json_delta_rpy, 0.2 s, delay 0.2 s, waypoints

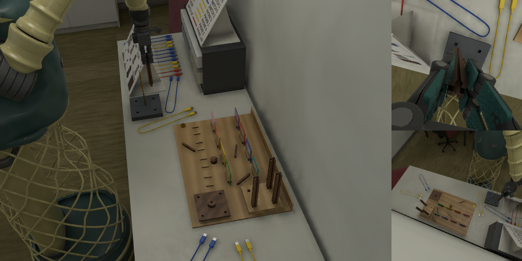R 541 185 1083, 0 -1 -100, -9 -100 0, 17. Base. Camera 367 -1327 2068, 17 70 -70, 96 -29 -5

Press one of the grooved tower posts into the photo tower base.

{"arm": {"position": {"x": 0.0, "y": 0.0, "z": -10.0}, "grip": 0.00}, "base": {"forward": 0.4, "left": 0.0, "turn_left": 0.0}}
